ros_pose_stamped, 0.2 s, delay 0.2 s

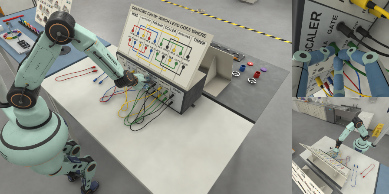R 523 -265 124, 75 8 -66, -66 12 -74, 7, tips 0 -20 146, 7 0 141, -8 0 141. Base. Camera -142 -852 925, 52 46 -72, 66 -75 0
pose: {position: {x: 0.5234, y: -0.2650, z: 0.1243}, orientation: {x: -0.618, y: 0.668, z: -0.246, w: 0.333}}
gripper: {position: 0.0069}
thumb: {thumb_x: 0.0000, thumb_y: -0.0198, thumb_z: 0.1464}
index: {index_x: 0.0068, index_y: 0.0003, index_z: 0.1409}
middle: {middle_x: -0.0078, middle_y: -0.0003, middle_z: 0.1413}
base: {forward: 0.0000, left: 0.0000, turn_left: 0.000}

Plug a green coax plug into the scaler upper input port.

pose: {position: {x: 0.5185, y: -0.2654, z: 0.1233}, orientation: {x: -0.617, y: 0.668, z: -0.248, w: 0.334}}
gripper: {position: 0.0095}
index: {index_x: -0.0088, index_y: -0.0036, index_z: 0.1306}
middle: {middle_x: 0.0078, middle_y: -0.0035, middle_z: 0.1321}
